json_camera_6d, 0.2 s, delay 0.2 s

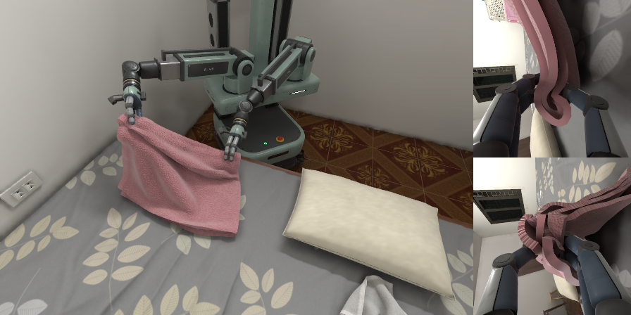R -351 -114 805, 22 89 -40, -8 43 90, 10, tips 0 -20 147, 12 6 148, -12 7 148. L -28 5 951, -25 90 -36, 8 39 92, 13, tips 0 15 146, 12 -15 147, -12 -15 147. Camera 775, 1 -69 -73
{"right": {"position": [-0.351, -0.114, 0.805], "rotation": [-0.971, 0.166, -0.171, -0.084, 0.431, 0.898], "gripper": 0.010, "thumb": [0.000, -0.020, 0.147], "index": [0.012, 0.006, 0.148], "middle": [-0.012, 0.007, 0.148]}, "left": {"position": [-0.028, 0.005, 0.951], "rotation": [-0.964, -0.203, 0.172, 0.082, 0.389, 0.917], "gripper": 0.013, "thumb": [0.000, 0.015, 0.146], "index": [0.012, -0.015, 0.147], "middle": [-0.012, -0.015, 0.147]}}

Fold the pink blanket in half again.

{"right": {"position": [-0.351, -0.115, 0.805], "rotation": [-0.971, 0.167, -0.170, -0.083, 0.432, 0.898], "gripper": 0.000, "thumb": [0.000, -0.006, 0.141], "index": [0.012, -0.005, 0.143], "middle": [-0.012, -0.004, 0.143]}, "left": {"position": [-0.028, 0.007, 0.956], "rotation": [-0.964, -0.203, 0.172, 0.083, 0.382, 0.921], "gripper": 0.000, "thumb": [0.000, 0.011, 0.146], "index": [0.012, -0.006, 0.147], "middle": [-0.012, -0.006, 0.147]}}
